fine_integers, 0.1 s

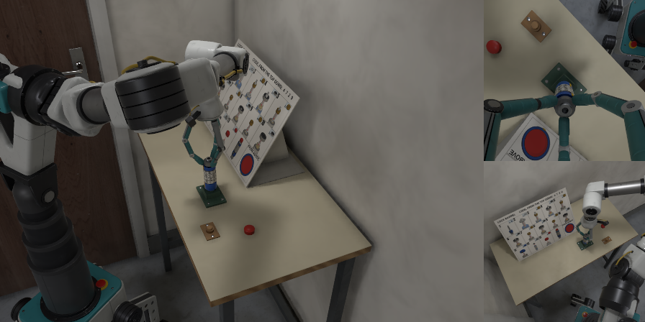R 267 -413 124, -1 -1 -100, 38 93 -1, 23, tips 0 -17 199, 16 9 199, -16 9 199. Base. Camera -523 -985 875, 68 40 -61, 51 -86 0
26681,-41287,12440,-6018,-30798,178,2265,0,-1652,19865,1564,899,19921,-1634,890,19904,0,0,0

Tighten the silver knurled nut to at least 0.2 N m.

26634,-41225,12420,-7516,-30517,75,774,0,-1009,19659,415,443,19596,-662,270,19584,25,-4,-1
